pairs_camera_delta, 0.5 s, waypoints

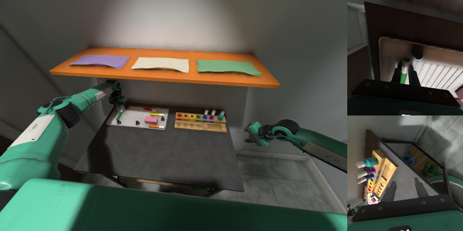R 385 118 658, -31 28 91, 55 84 -7, 50. L -402 -37 893, -2 78 63, 99 8 -7, 19. Base. Head 6 49. Camera 668, 0 -66 -75

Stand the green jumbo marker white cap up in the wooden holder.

R: position x=+0 y=+0 z=+0 | L: position x=+4 y=-28 z=-32 rotation rx=+0.3 ry=+0.3 rz=+0.1 grip=-7 | base forward=+0 left=+0 turn_left=+0.0
